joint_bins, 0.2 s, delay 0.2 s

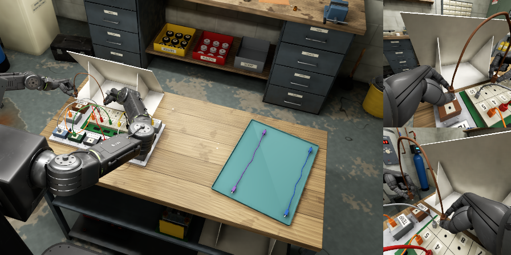R joints 68 25 -82 63 109 -33 11, 637 -11 114, -22 63 -74, 94 33 0, 1, tips 13 31 104, 13 50 106, 5 38 53, -9 36 47, -18 35 43. L joints 78 46 -101 81 99 -17 39, 632 144 120, -1 -67 -75, -100 1 0, 1, tips 13 -30 104, 14 -49 105, 6 -38 53, -8 -36 47, -18 -35 43. Torso joints 801. Base. Camera -353 -670 1214, 65 16 -74, 29 -96 5

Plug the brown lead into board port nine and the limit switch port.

126 127 130 125 129 128 124 2 128 128 128 128 128 128 128 128 128 128 128 128 128 128 128 125 126 130 125 130 129 124 0 128 128 128 128 128 128 128 128 128 128 128 128 128 128 128 128 128 128 128
